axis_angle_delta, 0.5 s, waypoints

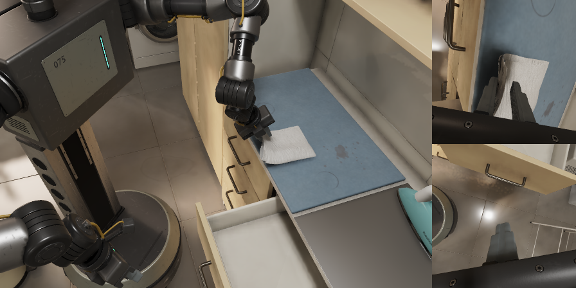R 460 -312 941, 36 24 -90, 91 -30 28, 0. L 548 267 906, 26 44 -86, 64 59 50, 22. Camera 764 -510 1715, -31 61 -73, 89 45 0

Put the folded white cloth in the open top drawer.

right position: 0.0 0.0 0.0; gripper: 0.1
left position: 0.0 0.0 0.8; rotation: 0.33 0.49 0.81 0.2; gripper: 0.0
